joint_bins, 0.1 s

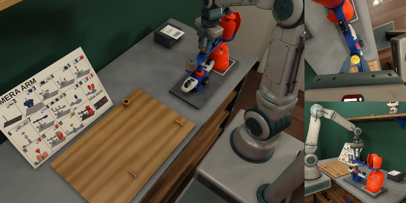R joints 20 6 -8 116 2 58 76, 412 -180 250, 1 0 -100, -97 26 -1, 28. Torso joints 501. Base. Camera 50 613 946, 39 -49 -78, -78 -63 0

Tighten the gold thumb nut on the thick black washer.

128 128 128 128 128 128 128 112 128 128 128 128
